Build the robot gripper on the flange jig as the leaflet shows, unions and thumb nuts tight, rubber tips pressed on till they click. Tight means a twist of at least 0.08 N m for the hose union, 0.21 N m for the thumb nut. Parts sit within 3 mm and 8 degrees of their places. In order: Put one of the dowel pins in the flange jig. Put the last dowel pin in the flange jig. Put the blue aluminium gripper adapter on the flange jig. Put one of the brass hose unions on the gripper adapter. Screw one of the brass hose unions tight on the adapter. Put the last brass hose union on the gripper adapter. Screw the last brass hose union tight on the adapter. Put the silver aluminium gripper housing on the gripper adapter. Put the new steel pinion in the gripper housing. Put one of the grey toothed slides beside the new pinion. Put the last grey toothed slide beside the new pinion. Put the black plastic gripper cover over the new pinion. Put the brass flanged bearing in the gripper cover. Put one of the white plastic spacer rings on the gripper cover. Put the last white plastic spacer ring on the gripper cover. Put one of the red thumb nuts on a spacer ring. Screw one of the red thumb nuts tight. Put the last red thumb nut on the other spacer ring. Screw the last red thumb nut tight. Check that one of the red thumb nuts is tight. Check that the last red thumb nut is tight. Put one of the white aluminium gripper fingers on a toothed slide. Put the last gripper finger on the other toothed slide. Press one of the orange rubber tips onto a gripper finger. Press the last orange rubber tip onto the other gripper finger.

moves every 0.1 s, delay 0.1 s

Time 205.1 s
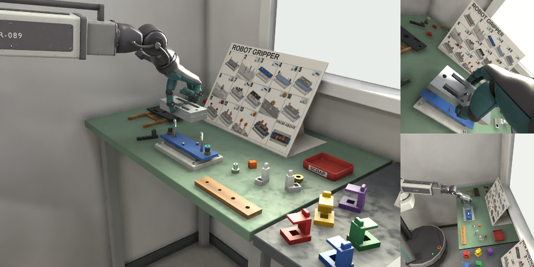C522 R492597533498600499580502560052t515513623i523580623m506580623r492528564l483531557e451543503

R504514498
R501509500
hold
Rt502535489i499481498m499482496l501500500
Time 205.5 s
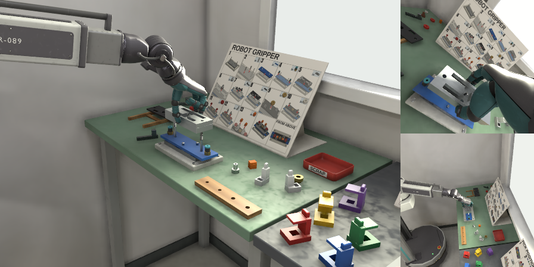C522 R494602532498600499580502560052t515513623i523580623m506580623r492528564l483531557e452547503

R500498501
hold
hold
R500498501
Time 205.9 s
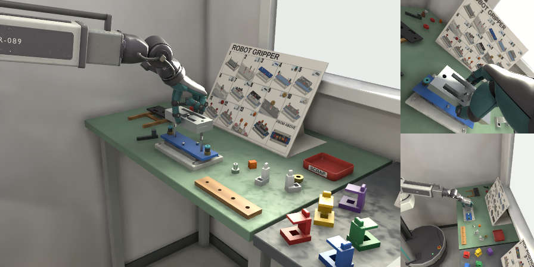C522 R494602532498600499580502560052t515513622i524580623m506580623r492528564l483531556e452547503

R499498501
hold
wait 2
R500500501
R499501501500501500500
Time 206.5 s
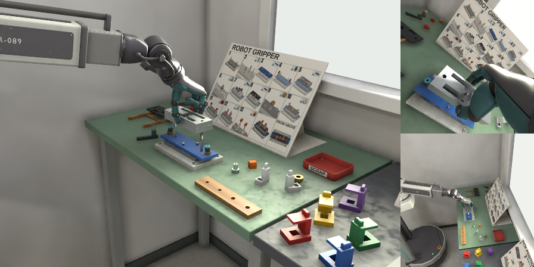C522 R494602532498600499580502560052t515513622i524580623m506580623r492528564l483531556e452547503

R500501501
R501501500
R501501500
R500501500
